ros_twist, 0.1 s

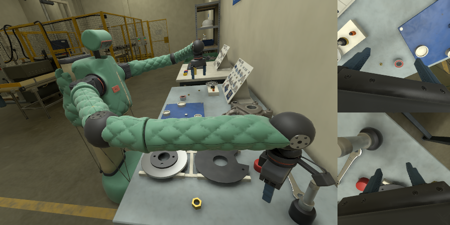R 967 -633 96, 0 0 -100, -62 -78 0, 60. L 726 224 222, 0 0 -100, -69 -73 0, 110. Base. Camera 783 -973 535, -24 86 -45, 97 21 -12

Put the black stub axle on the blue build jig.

right_twist: {linear: {x: -0.009, y: -0.001, z: 0.009}, angular: {x: 0.00, y: 0.00, z: 0.00}}
right_gripper: {position: 0.060}
left_twist: {linear: {x: -0.010, y: 0.000, z: 0.007}, angular: {x: 0.00, y: 0.00, z: 0.00}}
left_gripper: {position: 0.110}
cmd_vel: {linear: {x: 0.025, y: 0.000}, angular: {z: 0.00}}
